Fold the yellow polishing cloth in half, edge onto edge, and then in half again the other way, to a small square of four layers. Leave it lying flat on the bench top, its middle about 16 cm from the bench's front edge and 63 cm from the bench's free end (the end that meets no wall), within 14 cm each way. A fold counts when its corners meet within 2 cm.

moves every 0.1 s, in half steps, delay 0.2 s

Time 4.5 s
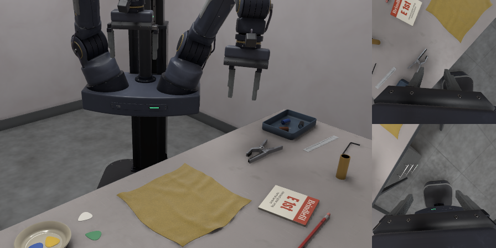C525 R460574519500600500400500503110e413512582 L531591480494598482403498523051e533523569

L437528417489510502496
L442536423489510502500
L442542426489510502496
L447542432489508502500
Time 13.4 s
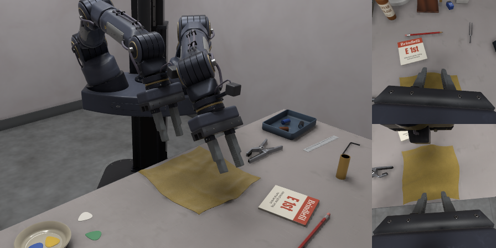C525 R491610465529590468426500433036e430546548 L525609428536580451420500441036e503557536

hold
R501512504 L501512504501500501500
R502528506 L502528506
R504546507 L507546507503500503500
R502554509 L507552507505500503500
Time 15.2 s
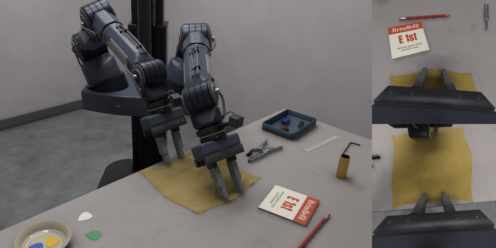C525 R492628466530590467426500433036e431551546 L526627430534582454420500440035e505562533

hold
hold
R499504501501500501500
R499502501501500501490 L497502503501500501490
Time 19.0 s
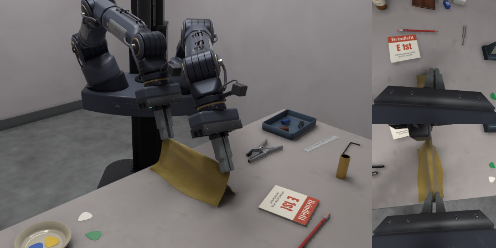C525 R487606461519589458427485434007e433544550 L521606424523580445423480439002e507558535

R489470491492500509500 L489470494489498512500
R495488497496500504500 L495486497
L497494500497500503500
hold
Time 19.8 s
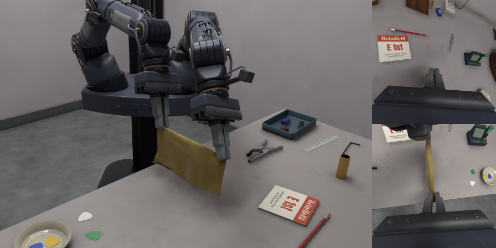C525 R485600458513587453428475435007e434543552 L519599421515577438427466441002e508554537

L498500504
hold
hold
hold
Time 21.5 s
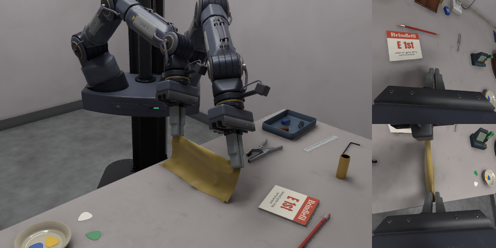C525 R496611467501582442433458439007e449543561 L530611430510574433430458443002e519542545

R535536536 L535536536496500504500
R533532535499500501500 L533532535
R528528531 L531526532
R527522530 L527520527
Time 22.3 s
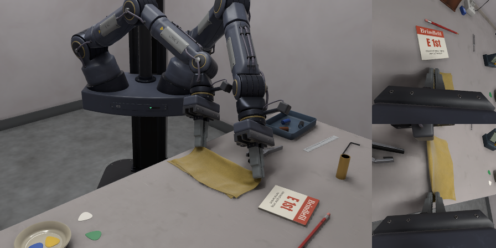C525 R510624480497579439435452441007e461548568 L544624443507571430432452445002e532540550

hold
hold
hold
hold
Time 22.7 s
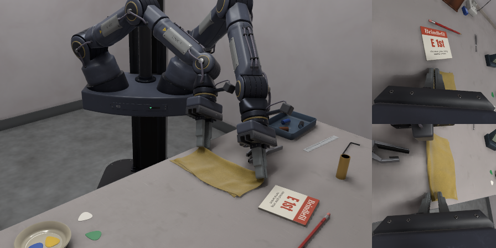C525 R511625481497579439435452441018e461548569 L545625444507571430432452445004e533540551

hold
hold
hold
hold
hold
hold
hold
hold
hold
hold
hold
hold
hold
R499498501
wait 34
L499496501
hold
hold
L499496501
hold
L500496503
R498492507 L498492507
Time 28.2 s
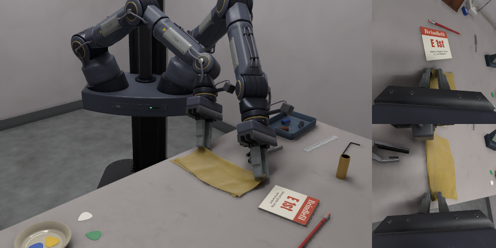C525 R511625481497579439435452441018e461548569 L545625444507571430432452445018e533539551

R498482513 L496484514
R499470520 L496472522
R496460525 L496464528500502500500
R480458531503504497500 L490466528500508497500
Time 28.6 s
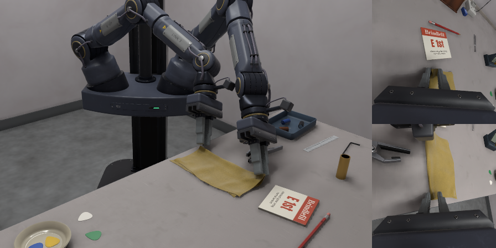C525 R511622483497579439435452441018e461545571 L545622447507571430432452445018e533536553

R463458533504508496500 L485472522503516495503
R439460533507512496500 L481480514505524490500
R424464535509514495500 L480488507506530489504
R416464538510516494500 L476492506508534488500
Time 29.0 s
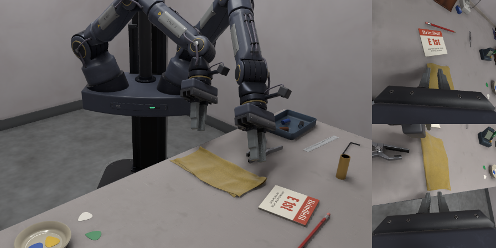C525 R504613490496581441431455443018e455534576 L542616451502572431424456452018e536532559

R414464539510516494500 L476492506506536486506e535516506
R414464536510516494500 L477490507506536486500e532516506
R414464536510518494500 L477490507508534488500
R413464537510518494500 L476490506508534488500
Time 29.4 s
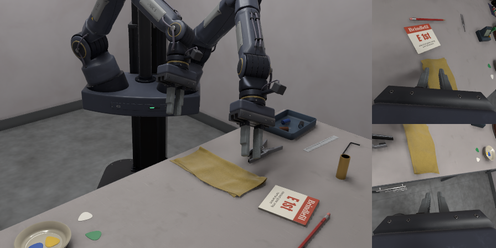C525 R488606497494584447424462448018e445524580 L538615452493576435411465469024e541534560

R413464537510516494500 L477490507508534488504
R414464536510516494500 L478492509506534489500
R413462537512516492500 L477492507505536488500
R417464536510516494500 L477492507506534486500
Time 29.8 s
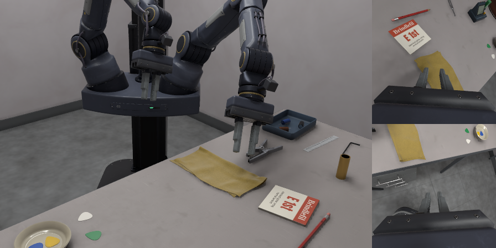C525 R467598505493589455415471456018e426512587 L533613454483581443403476495028e546537560

R414464536512516495500 L477490507508534488504
R414464536512518495500 L477490507508536488500
R417466536510518494500 L480492507506536486500
R427470533509514495500 L478492509506534486500
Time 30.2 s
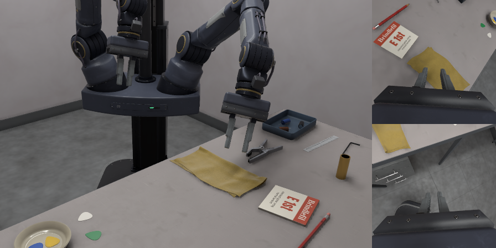C525 R449590513492593463409478465018e411507594 L528611455478585453403486519032e546540558

R440474526507510496500 L478490509506534486503
R465484515504506499500 L478492509508534488500
R484494506501504499500 L480492507508534488500
L483490507508534488500
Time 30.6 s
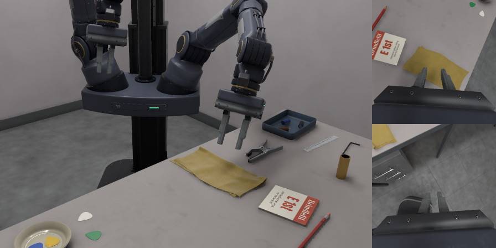C525 R437585518493595468406483471018e400506600 L524610456476590464410493544035e544542554

R499498501 L480490507506534486504
L481492509505532488500
R500498503 L481492509506532489500
L487492506505522490500
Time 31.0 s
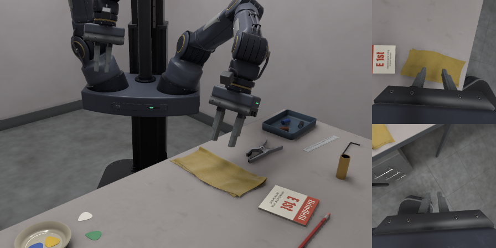C525 R437585518493595468405484472018e400506600 L521608457476593473422498563039e541544551

L490496504503514495500
L497498503501508499500
L500498503
hold
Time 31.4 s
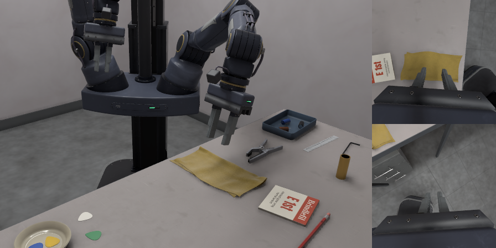C525 R437585518493595468405484472018e400506600 L518608458478595480433500574039e538546548

hold
L500514503499498499500
L503532503
L505550503500496500500
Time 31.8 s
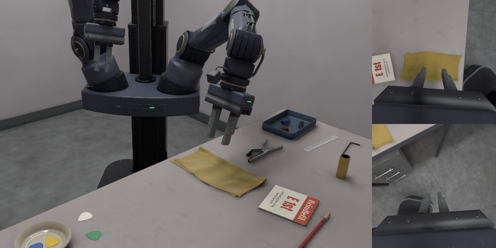C525 R437585519493595468405484472018e400506600 L518609458478595480433500574039e538546548

L507560505500494500500
L504558504
L503546503500496500500
L503534503
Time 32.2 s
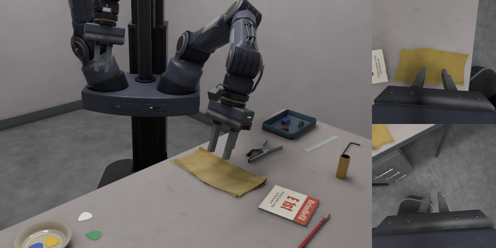C525 R437585518493595468405484472018e400506600 L520621459479595479430500572039e540549548

L500524503
L499516501
L499512501
L499506501
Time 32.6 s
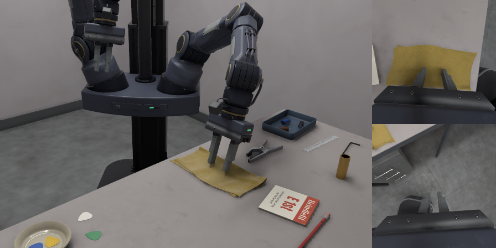C525 R437585518493595468405484472018e400506600 L520627459479595479429500571039e541551547

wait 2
L500502503500500500490
hold
L499504501
hold
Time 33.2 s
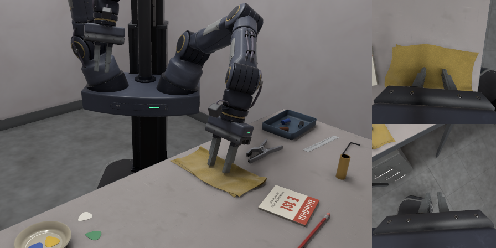C525 R437585519493595468405484472018e400506600 L520628459479595479429500571039e541552547

hold
L500504503501500499497
hold
hold
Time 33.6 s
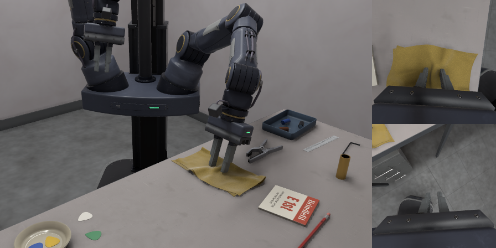C525 R437585519493595468405484472018e400506600 L520628459479595479429500571027e541552547

L500504503500500500490
L500502503
L498502504500500500497
hold
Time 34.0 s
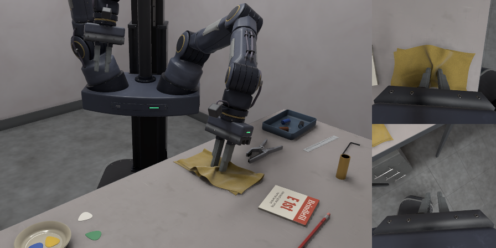C525 R437585519493595468405484472018e400506600 L520628459479596479429500571017e541552546

hold
L499502501
L499502501500502500493
hold
L500504503500500500497
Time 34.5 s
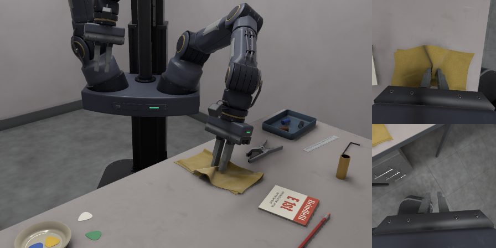C525 R437585519493595468405484472018e400506600 L520628459479595479429500571008e541552547

hold
hold
L500502503
hold
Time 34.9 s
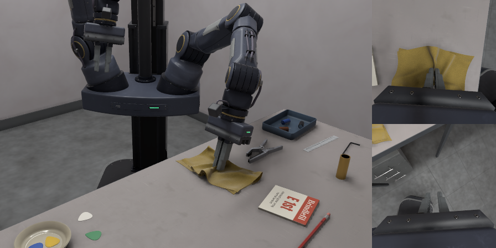C525 R437585519493595468405484472018e400506600 L520628459479595479430500571003e541552547

L500502503501500499490
hold
L499502501500500500500
hold
hold
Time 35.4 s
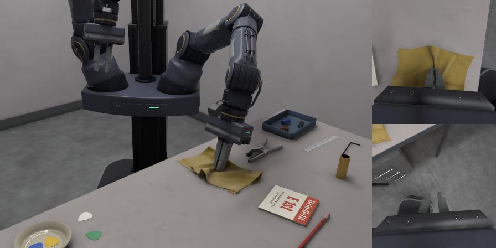C525 R437585518493595468405484472018e400506600 L520628459479595479430500571003e541552547

L500500503
hold
L499496501
L500488500
L503476497
L506462495
L509454492
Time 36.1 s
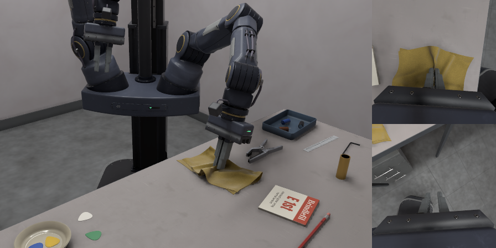C525 R437585518493595468405484472018e400506600 L520625458479596479430500571003e541551547

L511448488497500497500
L514442485493500493500e493492501
L515440481488500487500
L517438477483500483500
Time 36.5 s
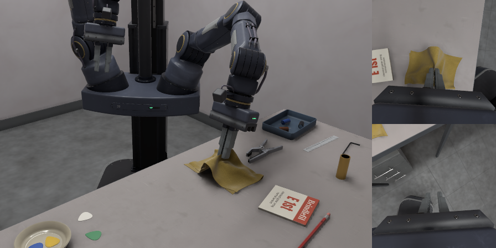C525 R437585518493595468405484472018e400506600 L523615456481596477430504571003e539549547

L514440474483500483500
L509450471484500485500
L496464466485500486500
L485478462489500488500
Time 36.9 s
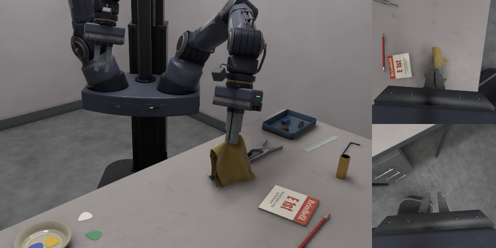C525 R437585519493595468405484472018e400506600 L526603450492594466431520570003e536545548

L480490462493500493500
L478496466495500494500
L484498476
L492496488
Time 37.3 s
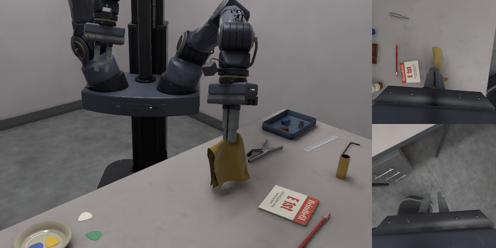C525 R437585518493595468405484472018e400506600 L523600441498592460433528568003e529548543

L497496497497500500500
L499498501
hold
hold
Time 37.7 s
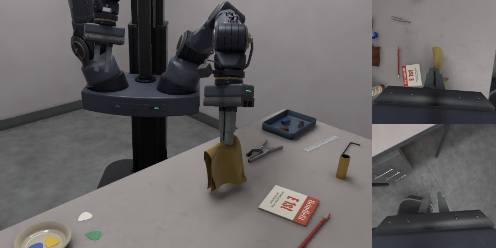C525 R437585519493595468405484472018e400506600 L522600440499591459433530568003e527550542

hold
hold
hold
hold
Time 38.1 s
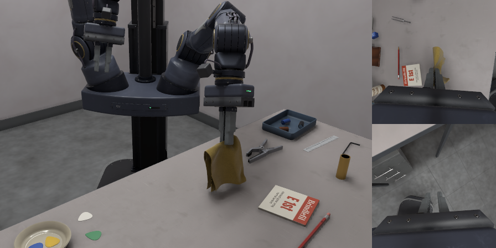C525 R437585518493595468405484472018e400506600 L522600440499591459433530568003e527550542

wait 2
L497498503
L493502507497500497500
L486508515495500494500
L477516526489500491500
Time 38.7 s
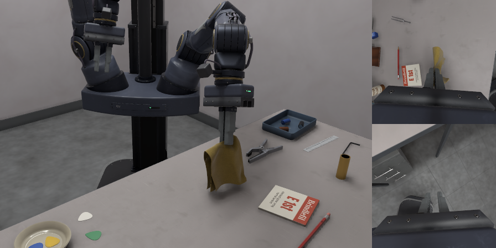C525 R437585518493595468405484472018e400506600 L521600440500591459433531568003e527549543

L467524535485500486500
L462528539485500484500
L459532542487500485500
L458536543487500488500
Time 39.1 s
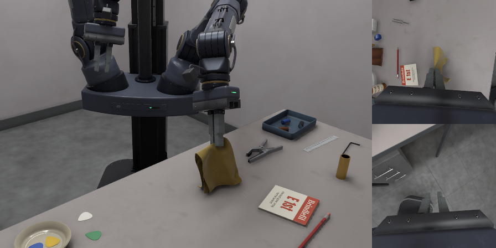C525 R437585519493595468405484472018e400506600 L515605446508586450436543564003e528538550

L461536543488500489500
L461538543491500490500
L462536539492500491500
L464534538e467490502
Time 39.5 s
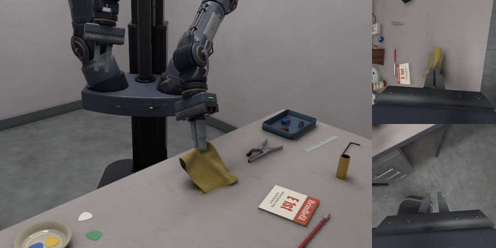C525 R437585519493595468405484472018e400506600 L506614455515581443440554560003e521530555

L468530534e476496500
L471528531e475496499
L468526531499500499500e472496498
L473520527
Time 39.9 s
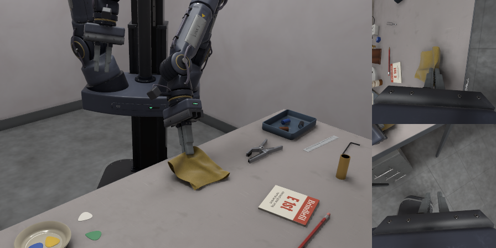C525 R437585518493595468405484472018e400506600 L499621462516579441442556559003e514528555

L479516524
L486508518
L489502512500500500517
L495500507
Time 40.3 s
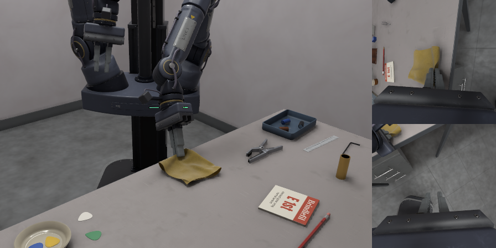C525 R436585518493595468405484472018e400506600 L494625467517579441442557558003e509527556

hold
hold
L500498500
hold
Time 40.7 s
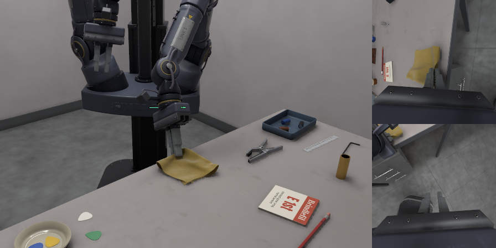C525 R437585518493595468405484472018e400506600 L494625468517579441442557559017e509527556

hold
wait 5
L500492506
L498482513
L495470521
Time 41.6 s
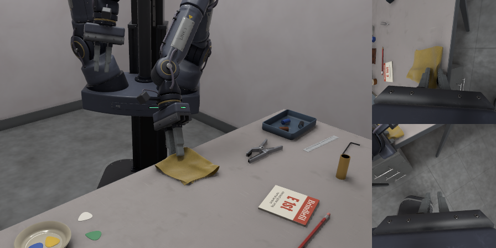C525 R437585518493595468405484472018e400506600 L494625468517579441442557559020e509527556

L493462525501500501500
L499466520505500506500
L506476513512500511497
L515488505519500518500
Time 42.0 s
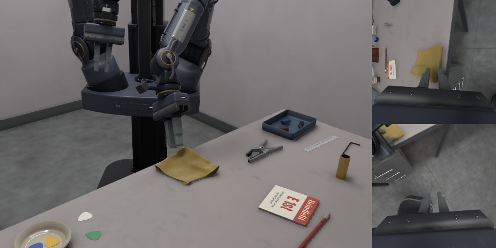C525 R436585519493595468405484472018e400506600 L493618472515580442441555559020e512523561

L518494500523500523500
L521498497524500524500
L520496495525500526500
L520496495524500524500
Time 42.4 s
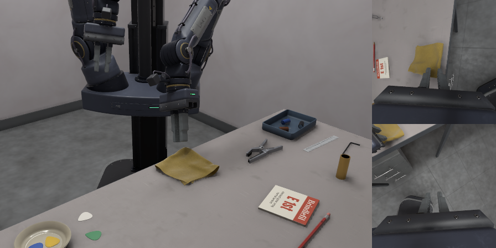C525 R437585518493595468405484472018e400506600 L497616472503590456434535566017e525526560

L519500497523500523497
L513512499515502516500
L507524499509500510500
L501534501
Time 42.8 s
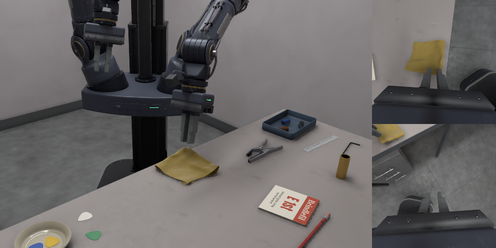C525 R437585518493595468405484472018e400506600 L500616471489595470430514570014e532531558

L500538503501500501500
L501532501
L501524501
hold
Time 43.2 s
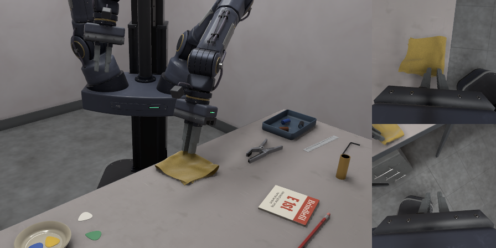C525 R437585518493595468405484472018e400506600 L501625471486595473430510571014e535536554

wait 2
L499500501
L499498501
L499490501
L499476501500500500503
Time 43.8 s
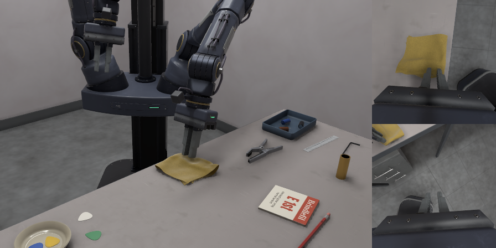C525 R437585518493595468405484472018e400506600 L501626471486595472430510571014e535537554

L498456504
L500438508500500500514
L500426518
L501420531500500500516
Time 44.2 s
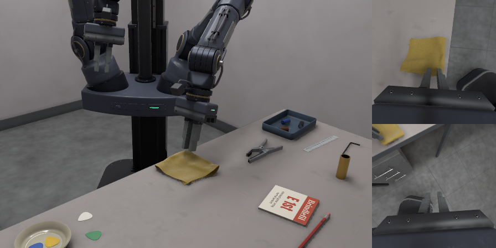C525 R437585518493595468405484472018e400506600 L501618472486595473430510571028e534533557

L499422541
L499426544500500500508
L499442535
L500462524
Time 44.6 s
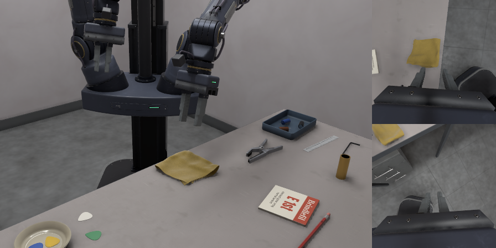C525 R437585519493595468405484472018e400506600 L501601479486595472430510571050e535525567

L499482511
hold
hold
hold
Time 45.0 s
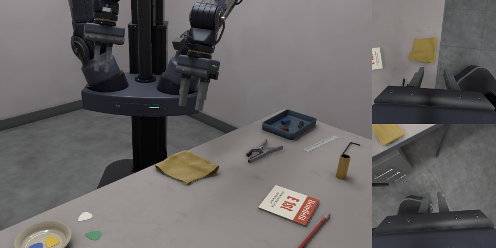C525 R437585518493595468405484472018e400506600 L501596482486595473430510571050e535522570

L501500499500496500500
L502504493500488500500
L504508483501478501500
L505510479501472501503
L507512475501468501500
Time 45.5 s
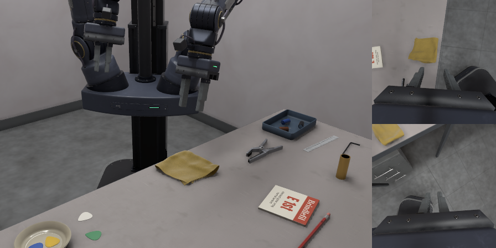C525 R437585519493595468405484472018e400506600 L502597481487595472426509566050e534523569

L509514474501464501504
L509514474503464503500
L507512475503466503500
L507514475501466501500
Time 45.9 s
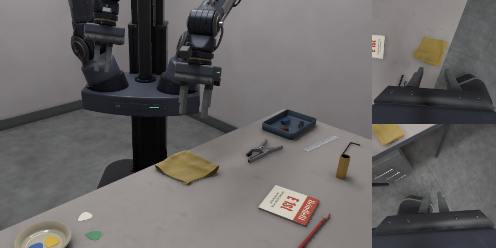C525 R437585518493595468405484472018e400506600 L504600475493595471411507546054e530525564

L507514475501464501500
L507514475503464503500
L507514475503464503503
L507514475501466501500
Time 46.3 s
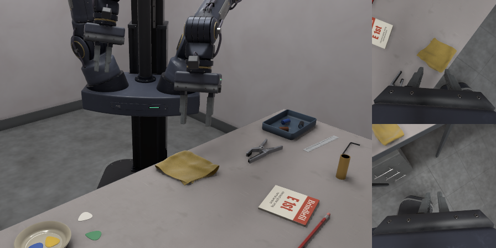C525 R437585518493595468405484472018e400506600 L505604469498596472402504520054e526528558

L507512475501466501504
L509512474501466501500e483530469
L509514474501464501500
L507514475503464503500
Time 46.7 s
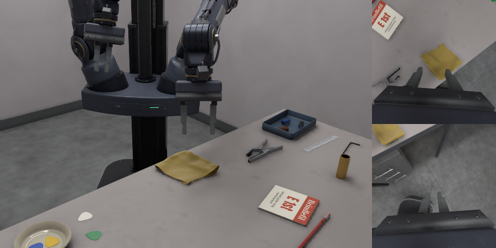C525 R437585519493595468405484472018e400506600 L507607463504597474400502494058e522533552

L506514476503466503500
L507516475501466501503
L507518475501464501500
L507522475503464503500
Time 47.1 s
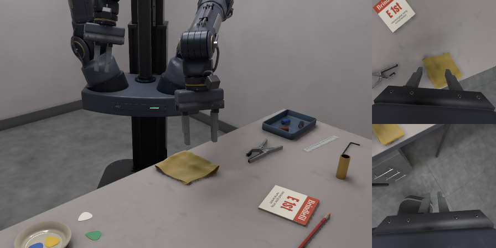C525 R437585518493595468405484472018e400506600 L509610457508597478405501468061e517540545

L506528476503466503500
L507530478501468501500
L508528479501468501500
L505520485501476501500
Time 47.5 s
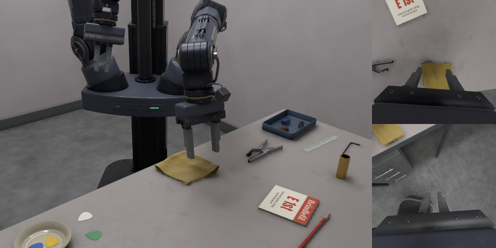C525 R437585518493595468405484472018e400506600 L510616451512598483417500444061e512551538

L502514490500486500500
L500506497500494500500
hold
L500498503
